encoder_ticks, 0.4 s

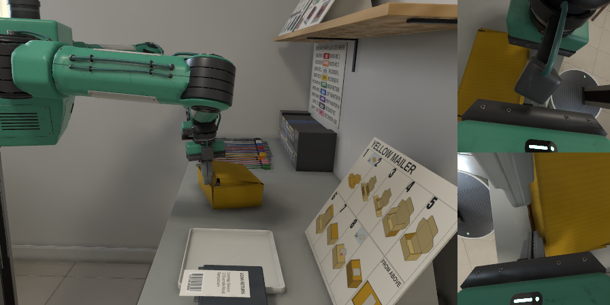R joints 88 24 -108 106 78 -72 -5, 529 -49 74, 9 0 -100, 100 -1 9, 2. L joints 94 38 -114 109 106 -35 -33, 526 33 123, -2 -61 -80, -100 3 0, 0. Torso joints 653. Base. Camera 278 -1143 457, 27 93 -25, 96 -27 3
3052,2325,823,3252,2934,1228,1989,2,3115,2476,754,3291,3256,1650,1671,0,653,0,0,2048

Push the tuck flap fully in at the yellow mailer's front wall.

3054,2323,823,3250,2936,1223,1990,0,3146,2427,748,3221,3269,1584,1686,0,652,0,0,2048
